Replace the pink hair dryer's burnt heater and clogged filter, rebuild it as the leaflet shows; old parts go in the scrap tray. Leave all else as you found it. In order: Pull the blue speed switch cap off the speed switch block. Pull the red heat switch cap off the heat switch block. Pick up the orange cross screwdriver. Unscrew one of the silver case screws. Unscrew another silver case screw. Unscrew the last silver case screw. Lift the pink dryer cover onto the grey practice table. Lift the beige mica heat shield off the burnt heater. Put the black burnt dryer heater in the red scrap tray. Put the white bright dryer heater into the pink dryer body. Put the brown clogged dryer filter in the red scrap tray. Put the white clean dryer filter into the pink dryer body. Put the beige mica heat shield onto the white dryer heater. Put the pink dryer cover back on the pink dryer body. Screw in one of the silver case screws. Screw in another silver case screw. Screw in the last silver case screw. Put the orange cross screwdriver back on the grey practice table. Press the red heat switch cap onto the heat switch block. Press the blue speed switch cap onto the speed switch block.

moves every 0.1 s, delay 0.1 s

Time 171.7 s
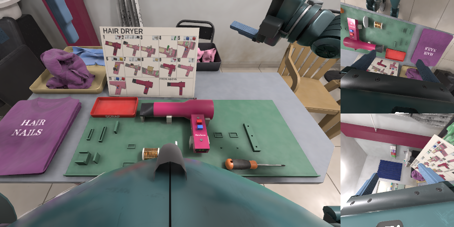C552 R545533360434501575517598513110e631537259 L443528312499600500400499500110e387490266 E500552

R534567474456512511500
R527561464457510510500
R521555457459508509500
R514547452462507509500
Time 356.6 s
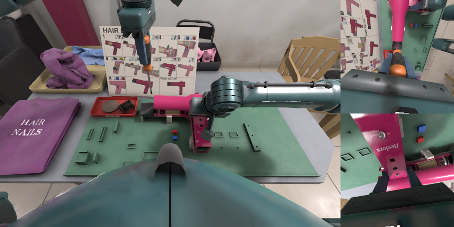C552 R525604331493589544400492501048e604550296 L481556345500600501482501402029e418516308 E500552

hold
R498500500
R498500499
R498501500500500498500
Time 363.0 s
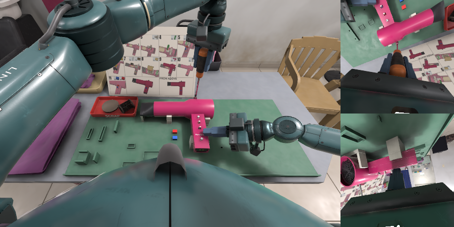C552 R527604314414545524473501404000e629554256 L525571357499600501443499582029e468526310 E500552

L502502499500559500500
L502502499500560500500
L501502499500560500500e499499501
L500502499499560500500
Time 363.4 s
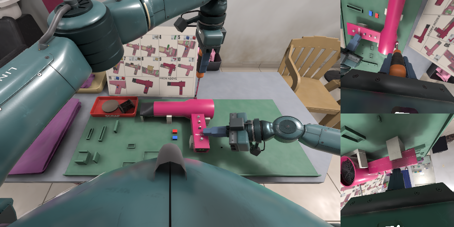C552 R527604314414545524473501404000e629554255 L525571357499600501516499599029e467526310 E500552

L500502499499560500500
L500502499499560500500
L500502499499559500500e499500500
L500502499499559500500
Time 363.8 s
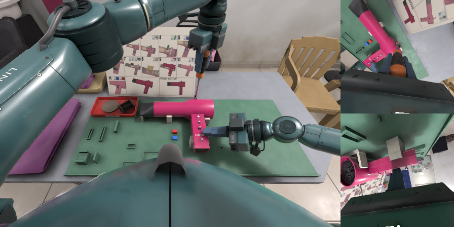C552 R527604314414545524473501404000e629554255 L525571356499600501587500550029e467526310 E500552

L500501499499556500500
L500498500499535500500
L500495500499509499500
L500495499500478499500
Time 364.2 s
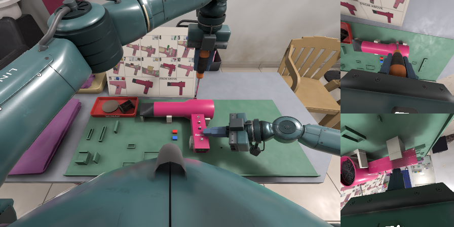C552 R527605314414545524473501404000e629555255 L525571356500600500599500490029e467526310 E500552

L500497500500453500500e501496500
L501500501499442500500
L501500501499441500500
L500500501500441501500
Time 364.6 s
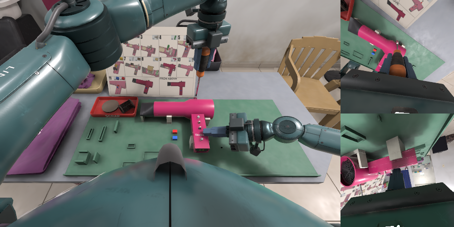C552 R527604314414545524473501404000e629554255 L525570356500600500584500554029e467526310 E500552

L500500501500441501500e503497499
L501500501500441500500
L501499501500441500500
L500500501499441500500
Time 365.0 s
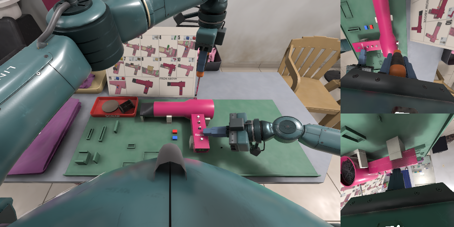C552 R527604314414545524473501404000e629554255 L525570357499600501501499600029e468525309 E500552

L500500501499441500500e501497499
L500500501500441500500
L499500501500441500500
L499501500500441500500
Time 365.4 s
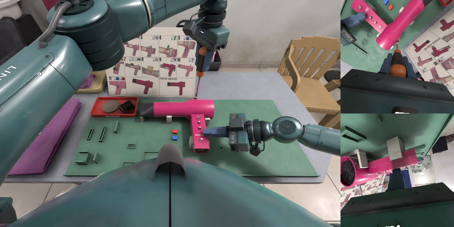C552 R527605314414545524473501404000e629555256 L525570357500600501424499565029e468525309 E500552

L499500500499441500500e500498500
L499499500499440500500
L499499500500440500500
L500500500500441500500
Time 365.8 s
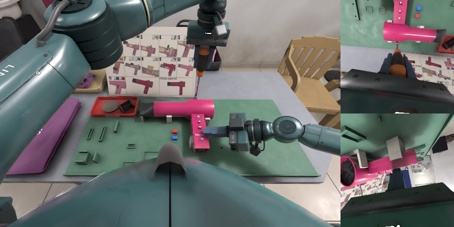C552 R527604314414545524473501404000e629554255 L525570357500600500400500493029e467524309 E500552

L500501500500441500500e499497500
L500501500500441500500
L499500500500440500500
L499499500499440500500
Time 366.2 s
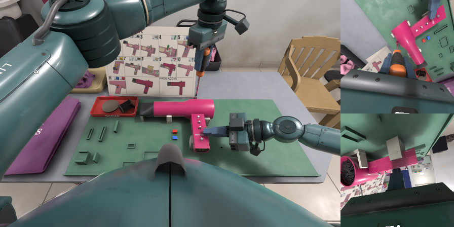C552 R527604314414545524473501404000e629554255 L524570357499600501452500412029e467524309 E500552

L500500500499445500500e500497499
L501500500500466500500
L500500500501487500500
hold
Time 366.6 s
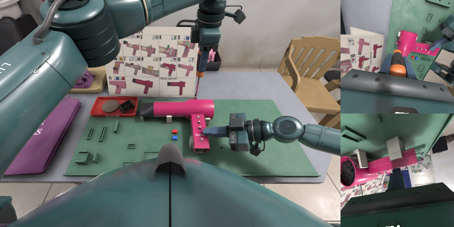C552 R527604314414545524473501404000e629554255 L525570356500600500502500400029e467523309 E500552

hold
L500503500
L500506501499504500500
L500506501500525500500
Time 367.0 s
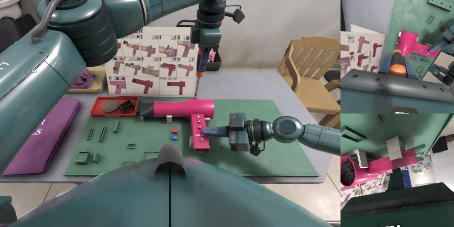C552 R527604314414545524473501404000e629554255 L524571356500600501503501400029e466524310 E500552

L501503501500547500500
L501502501500557500500
L501502501500559500500e503501500
L501502501500560500500
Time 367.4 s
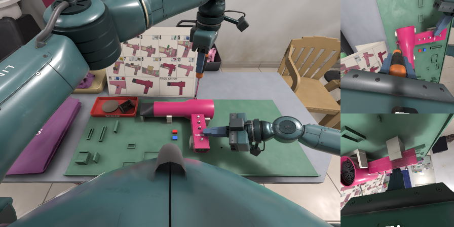C552 R527604314414545524473501404000e629554255 L524572357499600500440500420029e467525310 E500552

L501502501500560500500
L501502501500560500500
L502502501500560500500e501500499
L502502500500560500500
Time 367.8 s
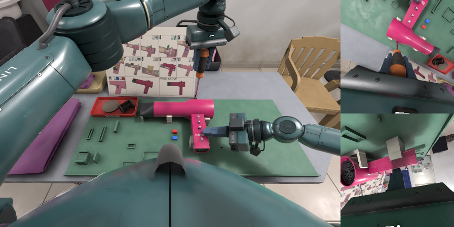C552 R527604314414545524473501404000e629554256 L525572357499600500400499496029e468526309 E500552

L502502500500559499500
L501502500500559499500
L501502499500560499500e498500501
L502502499500560500500
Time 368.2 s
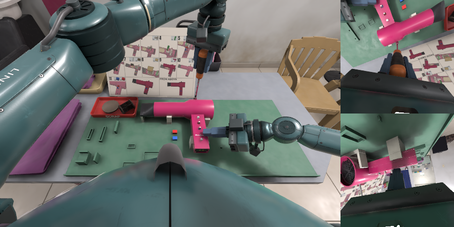C552 R527605314414545524473501404000e629555256 L525572357499600501434499575029e468526310 E500552

L502502499500559500500
L501502499500559500500
L500502499499560499500e497500501
L500502499499560499500
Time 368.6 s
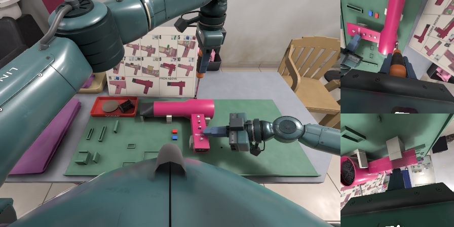C552 R527604314414545524473501404000e629554255 L525572357499600501516499599029e468526310 E500552

L500502499500559500500
L500502499500559500500
L500502500499559500500e499500499
L500502500499560500500
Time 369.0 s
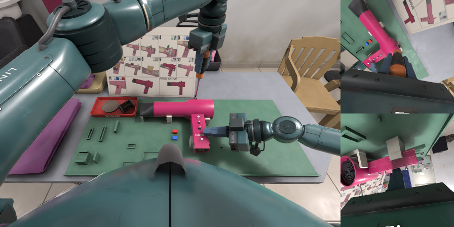C552 R527604314414545524473501404000e629554255 L525572356499600501592500540029e467526310 E500552

L500501499500556500500
L500498499500535500500
L500495500499509499500
L500495500499477500500
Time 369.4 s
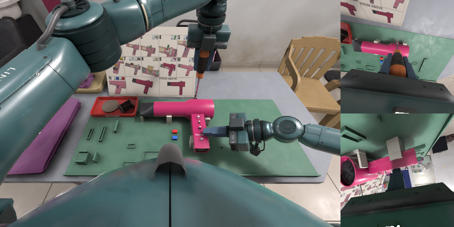C552 R527604314414545524473501404000e629554255 L525571356500600501599500490029e467526310 E500552

L501498500499453500500e503496499
L501500501500443500500
L500499501500441500500
L501500501500441500500
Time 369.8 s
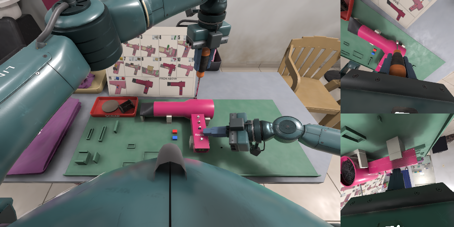C552 R527604314414545524473501404000e629554255 L525570356500600501585500553029e467526310 E500552

L501500501500441500500
L501500501499441500500e501497498
L500500501499441500500
L500500501500441500500
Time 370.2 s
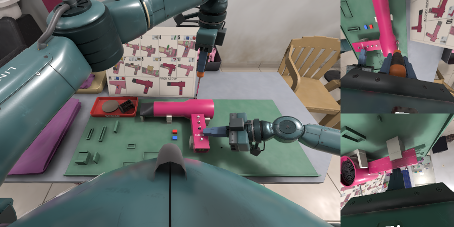C552 R527604314414545524473501404000e629554255 L525570357500600500502500600029e468525309 E500552

L500500501500441500500
L500500501499440500500e502498499
L500500501499440500500
L500500501500441500500
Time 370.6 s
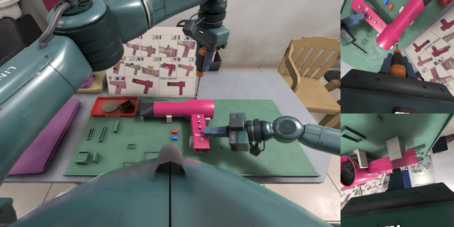C552 R527604314414545524473501404000e629554255 L525570357500600500431500572029e468525309 E500552

L499500501500441500500
L498500500499441500500e500497501
L499500500499441500500
L499500501500440500500
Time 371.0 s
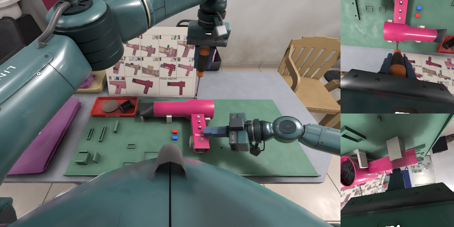C552 R527604314414545524473501404000e629554255 L525570357499600500400499493029e468524309 E500552

L499500500500440500500
L499500500500441500500e497496500
L500500500500441500500
L500500500500441500500
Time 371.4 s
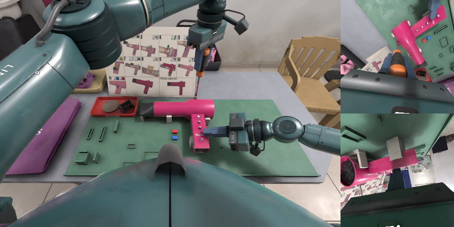C552 R527604314414545524473501404000e629554255 L524570357499600501442500418029e467524309 E500552

L500500499499445500500
L500500499500465500500
L500500500500487500500
hold
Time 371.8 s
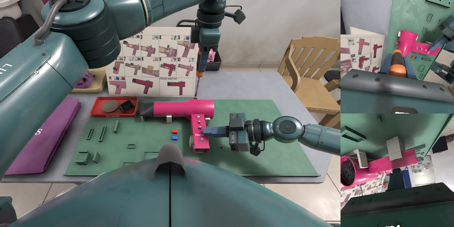C552 R527604314414545524473501404000e629554255 L524570357499600501503501400029e467524310 E500552

hold
L500504500500500500500
L500507500500504500500
L500505501500524500500
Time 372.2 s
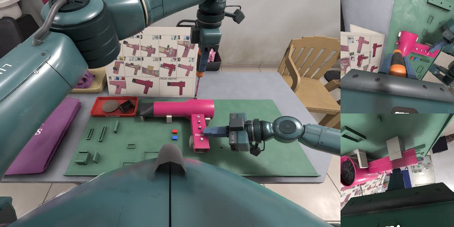C552 R527604314414545524473501404000e629554255 L524572357500600500501500400029e467525310 E500552

L501502501500546500500e502499499
L501502501500557500500
L501502501500560500500
L501502501500560500500
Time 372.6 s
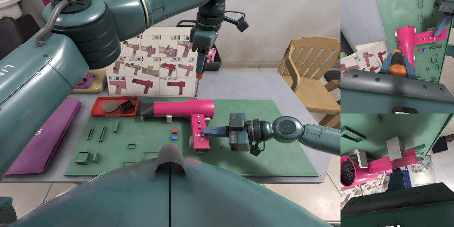C552 R527604314414545524473501404000e629554256 L524572357499600500431500427029e467525310 E500552

L501502501500560500500
L502502501500560499500e502500500
L502502501500559499500
L502502500500559500500
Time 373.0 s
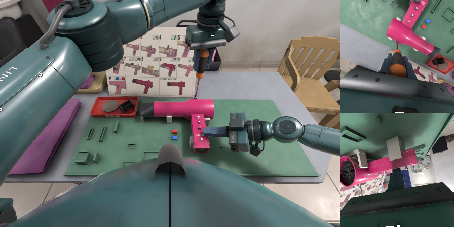C552 R527604314414545524473501404000e630554256 L525572357499600500400499496029e468525309 E500552

L502502500500560500500
L502502499500560499500e499500501
L502502499500560499500
L502502499500560499500
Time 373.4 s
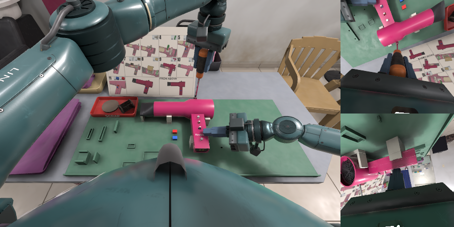C552 R527604314414545524473501404000e630554256 L525572357499600501443499582029e468526309 E500552

L502502499500560500500
L501502499500560499500e498500502
L501502499499560499500
L501502499499560499500
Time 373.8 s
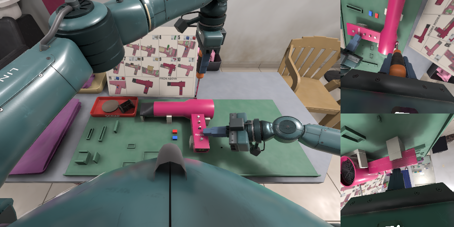C552 R527604314414545524473501404000e629554256 L525572357499600501516499599029e468526310 E500552

L501502499500559500500
L500502499500559500500e497500501
L500502499499560499500
L499502500499560499500
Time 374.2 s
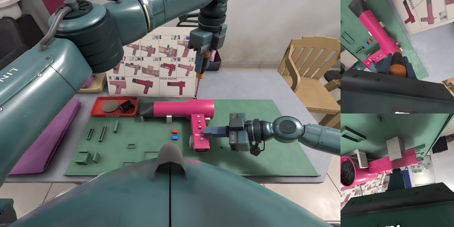C552 R527605314414545524473501404000e629554256 L525572356499600501587500550029e467527310 E500552

L500501499500555500500
L500498499500535500500
L500495500499509500500
L500495500499478500500e502494498
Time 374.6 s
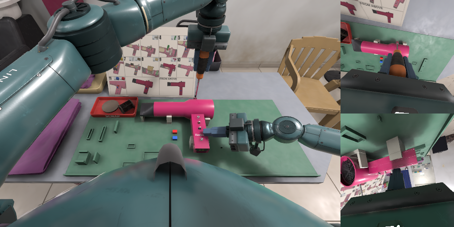C552 R527605314414545524473501404000e629555255 L525572356499600501599501489029e467527310 E500552

L501498500500453500500e502494499
L501499501500443500500
L501499501500441500500
L501500501500441500500
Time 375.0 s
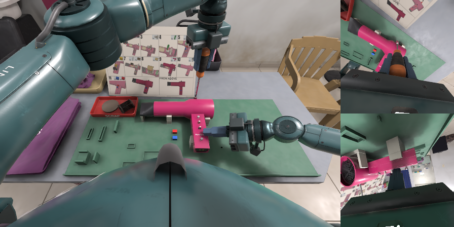C552 R527604314414545524473501404000e629554255 L525570356500600501578500562029e467525310 E500552

L501501501499441500500e503498499
L501500501499441500500
L500499501500441500500
L500500500500441500500
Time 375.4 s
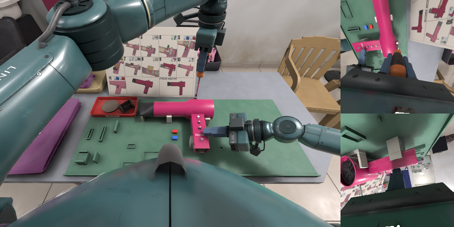C552 R527604314414545524473501404000e629554255 L525570357500600500513500599029e468525309 E500552

L500500501500440500500
L500500501499440500500e502497499
L500500501499441500500
L499500501500441500500
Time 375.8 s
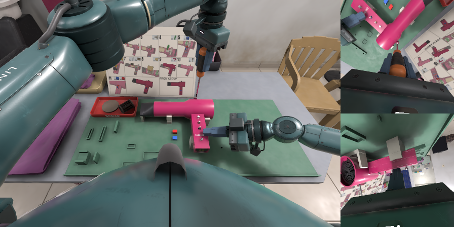C552 R527604314414545524473501404000e629554255 L525570357500600500431500572029e468525309 E500552

L499501501500441500500
L499500501500441500500e501498501
L500500500499441500500
L499500500500440500500
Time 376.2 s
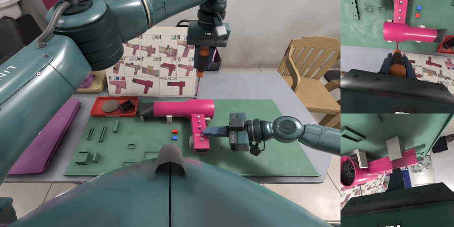C552 R527604314414545524473501404000e629554255 L525570357499600500402499482029e468525309 E500552

L499500500500440500500e498497500
L499500500500441500500
L500500500500441500500
L500500500500441500500
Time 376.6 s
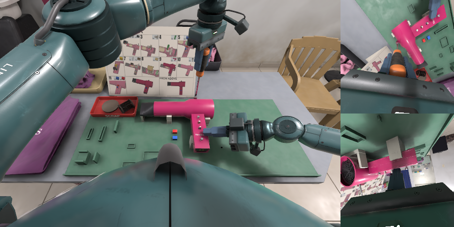C552 R527604314414545524473501404000e629554255 L524570357499600501452500412029e467524309 E500552

L500500500500445500500e497497499
L500500500500465500500
L500499500500487499500
hold
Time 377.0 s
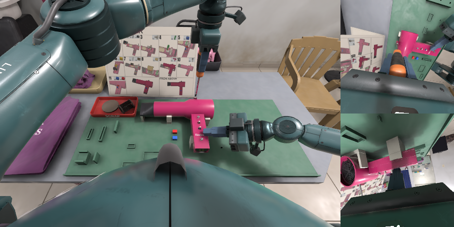C552 R527604314414545524473501404000e629554255 L525570357500600501503501400029e467523309 E500552

L499500500500500500500
hold
L500501500
L499504500
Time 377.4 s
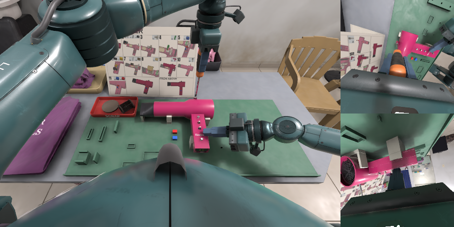C552 R527604314414545524473501404000e629554255 L524571357500600501503501400029e466523310 E500552

L499507500500504500500
L499505501500524500500
L500502501500546500500
L500502502500557501500
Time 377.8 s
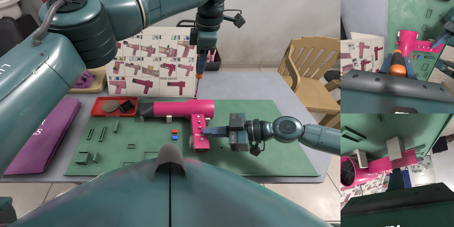C552 R527604314414545524473501404000e629554256 L524572357500600501469501405029e466525310 E500552

L501502502500560501500e505501498
L501502502500560500500
L501502502500560500500
L501502501500559500500
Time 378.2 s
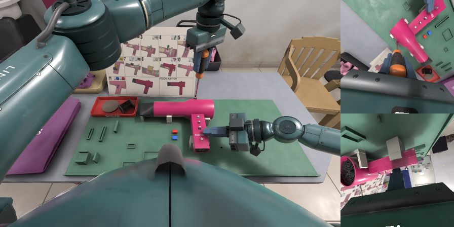C552 R527604314414545524473501404000e629554256 L524572357500600500407500464029e467526310 E500552

L502502501501559500500e503499500
L502502501501560500500
L502502501501560500500
L502502500500560500500
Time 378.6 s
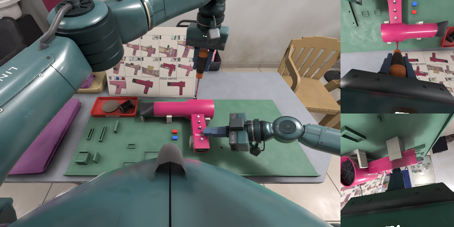C552 R527604314414545524473501404000e629554256 L525572357499600500419499559029e468526309 E500552

L503502500500560500500
L502502500500560500500e501499499
L502502499500559499500
L502502499500559499500
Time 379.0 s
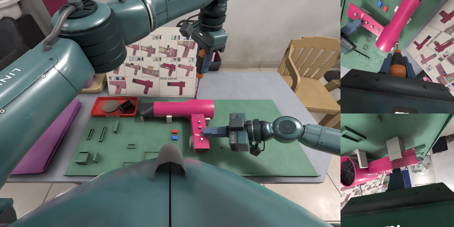C552 R527605314414545524473501404000e629555256 L525572357499600500483499599029e469526309 E500552

L502502499500559499500
L501502498500560499500e495500502
L501502498500560499500
L500502499499559499500
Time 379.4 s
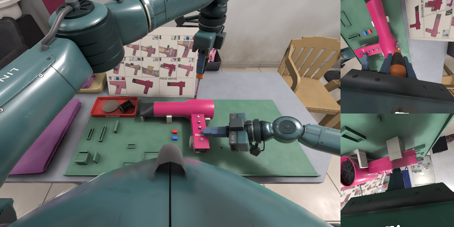C552 R527604314414545524473501404000e630554256 L525572356499600501566500575029e468526310 E500552

L500502499499559499500
L500502499499560499500e497500501
L500501499499556500500
L500498499499535500500
